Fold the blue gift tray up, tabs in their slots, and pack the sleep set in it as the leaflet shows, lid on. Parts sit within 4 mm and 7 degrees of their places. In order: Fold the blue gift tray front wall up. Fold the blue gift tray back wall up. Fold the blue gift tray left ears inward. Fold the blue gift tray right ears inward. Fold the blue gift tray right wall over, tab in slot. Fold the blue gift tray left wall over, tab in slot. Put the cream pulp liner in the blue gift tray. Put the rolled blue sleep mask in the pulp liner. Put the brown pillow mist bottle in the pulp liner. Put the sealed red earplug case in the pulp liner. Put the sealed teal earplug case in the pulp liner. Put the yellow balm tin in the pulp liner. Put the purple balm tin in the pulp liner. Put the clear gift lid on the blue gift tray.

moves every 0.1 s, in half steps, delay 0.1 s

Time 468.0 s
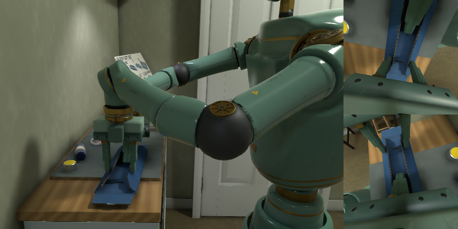C515 R477581426496577436400498504000e512531521 L478573402499600506600500503050e526532354

L500514500
L500514500501500498500
hold
hold
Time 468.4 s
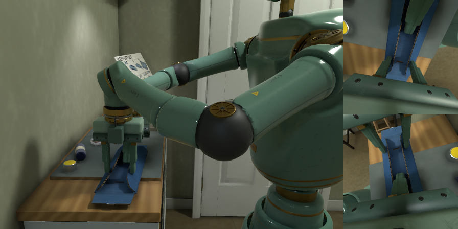C515 R477581426496577436400498504000e512531521 L478573402499600506600500503050e526532354

L500508500500500500512
L500502500500500500529
L500498500
L499494502501500498520
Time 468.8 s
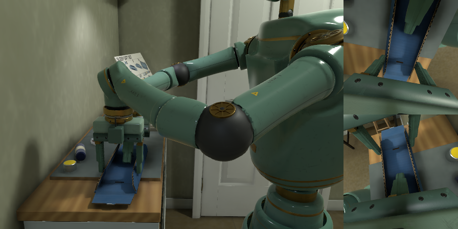C515 R477581426496577436400498504000e512531521 L478573402499600506600500503080e526532354

L500492500
L498496499500500500510
hold
hold
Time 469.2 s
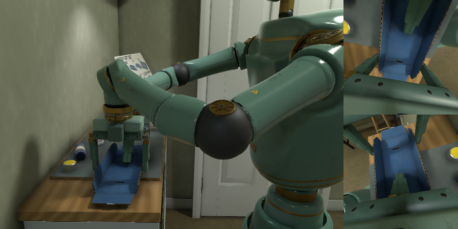C515 R477581426496577436400498504000e512531521 L478572402500600506600500503110e526531354

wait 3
L500502481
L502506463500498500500
L500514455
L498518454498500499496
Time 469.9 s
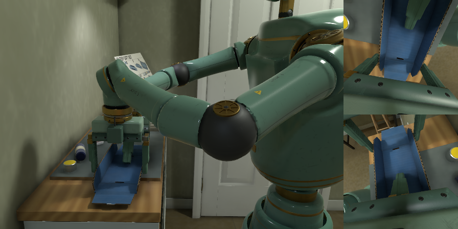C515 R477581426496577436400498504000e512531521 L478572399499600506600500503110e527531351

L497512463
R501522503 L498508473500500500482
L498506485
L499504494501500498490
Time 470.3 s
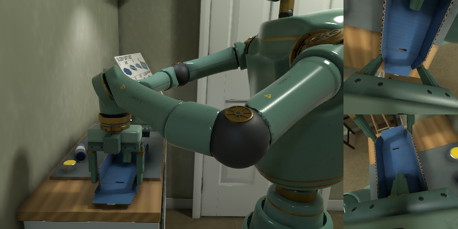C515 R477581426496577436400498504000e512531521 L478575390499600506600500504088e531532347

L497502501501500498490
L498500503500500500490
L498500506500500500490
L499500509500500500490
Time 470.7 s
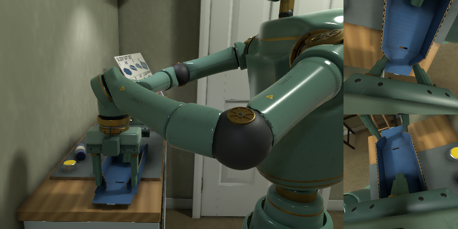C515 R477581426496577436400498504000e512531521 L478575390500600506600500504069e531532347

L500502514500500500490
L499502516500500500480
L499502516
L498500515
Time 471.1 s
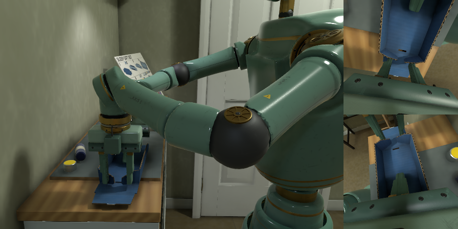C515 R477581426496577436400498504000e512531521 L478575392500600506600500504039e530532348

L499500516
L499500516
L499502516
L498502515500500500503
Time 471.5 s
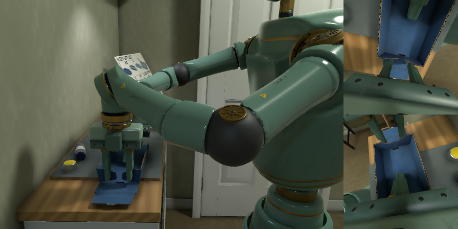C515 R477581426496577436400498504000e512531521 L478575395500600506600500504039e529532350

L499502513
L498502511501500498495
L499500509
L498500506
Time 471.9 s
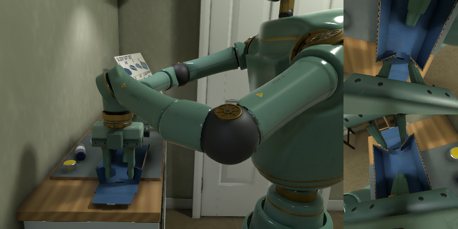C515 R477581426496577436400498504000e512531521 L478575398500600506600500504037e528532352

hold
hold
hold
hold
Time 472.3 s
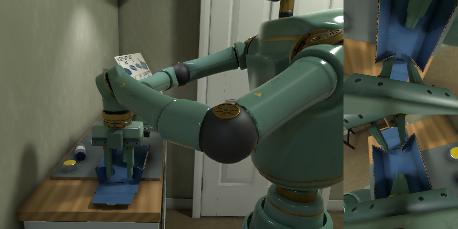C515 R477581426496577436400498504000e512531521 L478575399500600506600500504037e527532352

hold
L500502504
L499502509
hold
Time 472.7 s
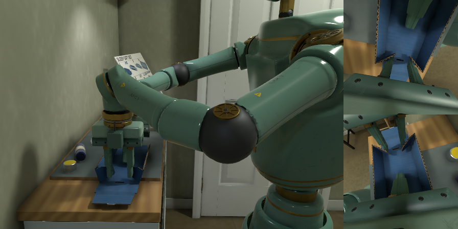C515 R477581426496577436400498504000e512531521 L479575399500600506600500504037e527532352

L498502506
hold
L499500502
hold
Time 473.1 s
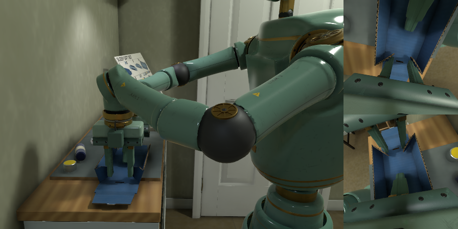C515 R477581426496577436400498504000e512531521 L479575400500600506600500504037e527532353

hold
hold
L497502489
L497502479500502500500
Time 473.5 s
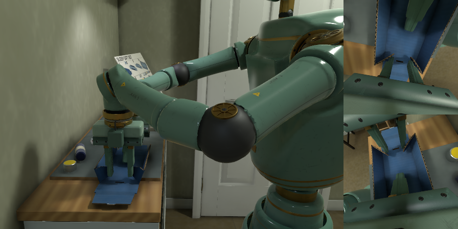C515 R477581426496577436400498504000e512531521 L479575400500600506600500504037e527532353

L497500475
L499500476
L499500476
L499498476
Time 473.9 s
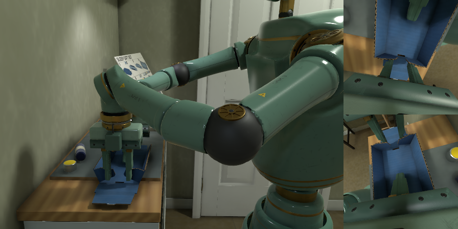C515 R477581426496577436400498504000e512531521 L478575395500600506600500503037e529532350

L499498478500498500500
L500498481500494500500
L499498483500490500500
L501496484500486500503
